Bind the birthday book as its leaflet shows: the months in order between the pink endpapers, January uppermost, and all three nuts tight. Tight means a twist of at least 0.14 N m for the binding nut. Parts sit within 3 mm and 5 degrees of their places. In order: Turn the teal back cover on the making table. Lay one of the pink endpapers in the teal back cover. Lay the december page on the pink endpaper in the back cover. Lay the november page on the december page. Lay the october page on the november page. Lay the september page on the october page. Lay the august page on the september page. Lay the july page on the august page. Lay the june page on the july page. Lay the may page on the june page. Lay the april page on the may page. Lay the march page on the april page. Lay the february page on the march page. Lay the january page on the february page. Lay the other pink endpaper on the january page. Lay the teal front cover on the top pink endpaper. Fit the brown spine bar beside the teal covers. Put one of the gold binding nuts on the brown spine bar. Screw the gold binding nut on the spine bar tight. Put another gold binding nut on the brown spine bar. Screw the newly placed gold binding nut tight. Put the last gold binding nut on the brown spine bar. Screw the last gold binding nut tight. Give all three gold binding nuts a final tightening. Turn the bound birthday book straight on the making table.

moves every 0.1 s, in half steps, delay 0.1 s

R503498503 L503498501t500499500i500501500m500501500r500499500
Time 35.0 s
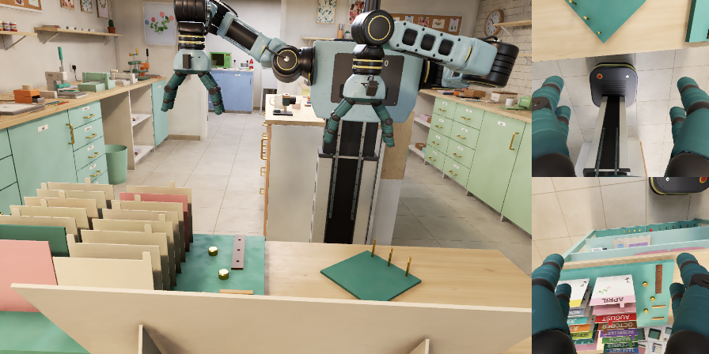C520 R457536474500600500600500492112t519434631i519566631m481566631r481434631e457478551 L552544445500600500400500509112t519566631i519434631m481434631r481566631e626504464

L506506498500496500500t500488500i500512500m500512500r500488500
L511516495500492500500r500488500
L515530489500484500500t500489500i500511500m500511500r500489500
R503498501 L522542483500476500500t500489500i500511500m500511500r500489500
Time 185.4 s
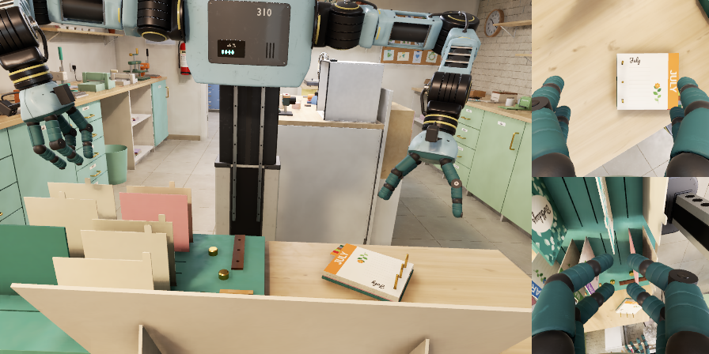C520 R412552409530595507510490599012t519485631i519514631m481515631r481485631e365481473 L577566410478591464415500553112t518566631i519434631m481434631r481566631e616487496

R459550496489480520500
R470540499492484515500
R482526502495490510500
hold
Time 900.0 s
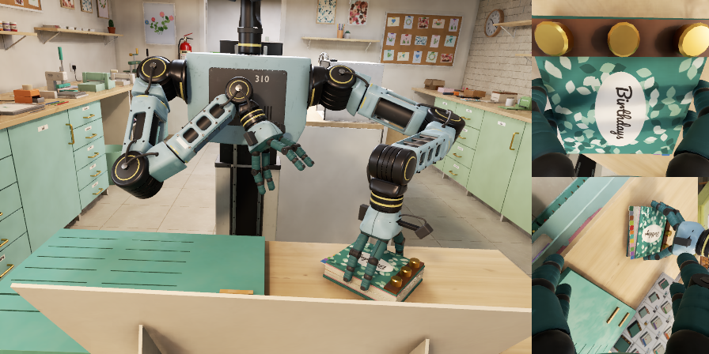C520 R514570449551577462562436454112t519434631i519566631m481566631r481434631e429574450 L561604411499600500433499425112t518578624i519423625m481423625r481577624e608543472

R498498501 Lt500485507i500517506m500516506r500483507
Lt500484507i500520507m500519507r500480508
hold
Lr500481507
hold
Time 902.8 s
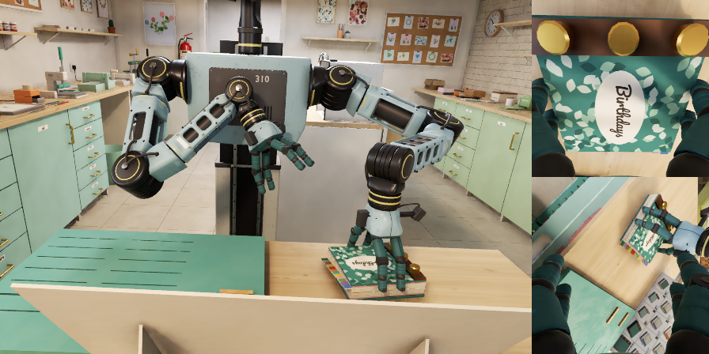C520 R514570449551577462562436454112t519434631i519566631m481566631r481434631e429573450 L560603411500600499521499402112t519575626i519424625m481424625r481575625e607545472

L499500503500460500500
L499500503500462500500
L499502503500466500500
L499502503500470500500
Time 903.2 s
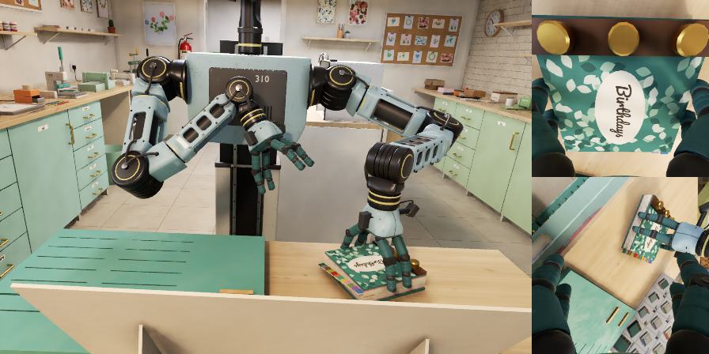C520 R514570449551577462562436454112t519434631i519566631m481566631r481434631e429574450 L560603411500600499541499409112t519575625i519424625m481424625r481575625e607546472

L499502503500474500500
L499502503501478502500
L498502501501482502500
L498502501500488500500
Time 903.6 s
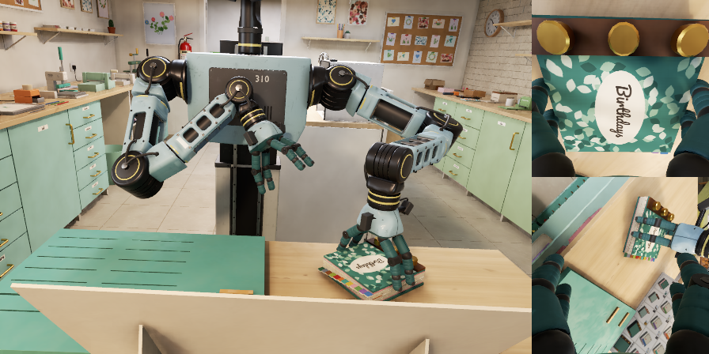C520 R514570449551577462562436454112t519434631i519566631m481566631r481434631e429573450 L560603411500600499556499417112t519575625i519424625m481424625r481575625e607546472

L498502501500492500500
hold
hold
hold
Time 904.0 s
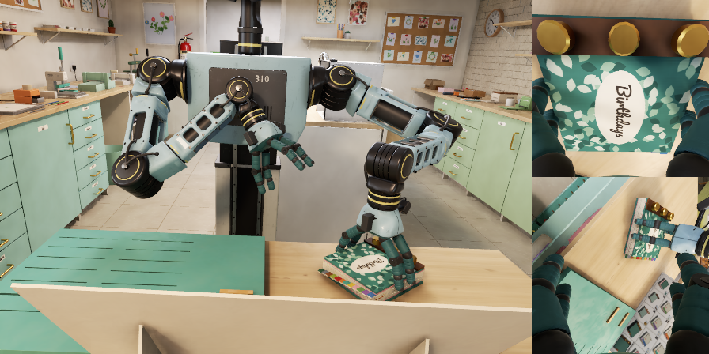C520 R514570449551577462562436454112t519434631i519566631m481566631r481434631e429573450 L560603411500600499560499420112t519575625i519424625m481424625r481575625e607546472

Lt500493503i500510504m500510504r500493503
Lt500499500i500499500m500499500r500499500
Lt500502498i500498498m500498498r500502498
Lt500504497i500496497m500496497r500504497
Lt500512493i500489493m500489493r500512493
L499498503t500518488i500483488m500483488r500517489
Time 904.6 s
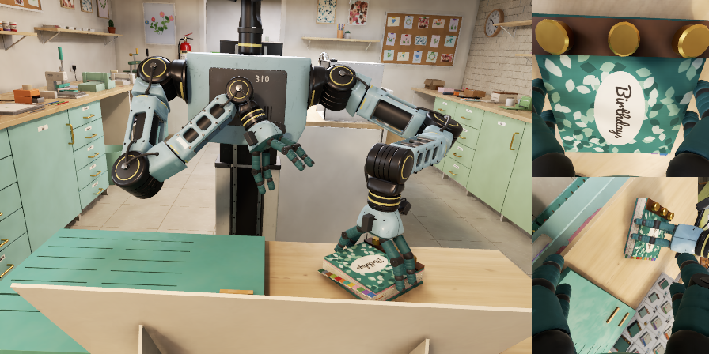C520 R514570449551577462562436454112t519434631i519566631m481566631r481434631e429574450 L560603411499600499560500420112t518578624i519422623m481421623r481577624e607546472

Lt500513491i500486491m500487491r500514491
Li500492494m500492494
Lm500496497
hold
